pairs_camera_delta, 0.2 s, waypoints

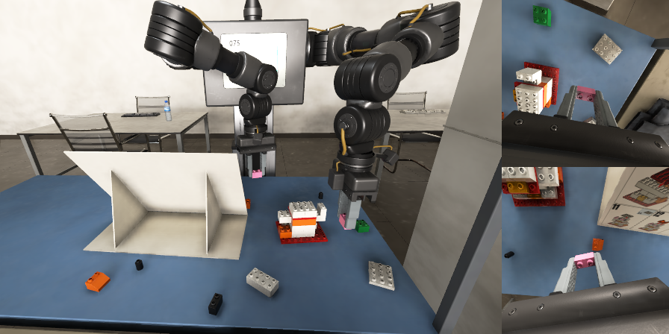R 17 16 750, 2 93 38, -96 12 -24, 31. L 210 111 514, 2 93 38, 3 38 -93, 30. Base. Camera 436, -2 -92 -38

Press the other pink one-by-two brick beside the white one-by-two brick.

R: position x=-1 y=+1 z=+1 rotation rx=-0.2 ry=-0.3 rz=-0.2 grip=-30 | L: position x=-12 y=-29 z=+77 rotation rx=+0.3 ry=+0.7 rz=+0.2 grip=-30 | base forward=+0 left=+0 turn_left=+0.0
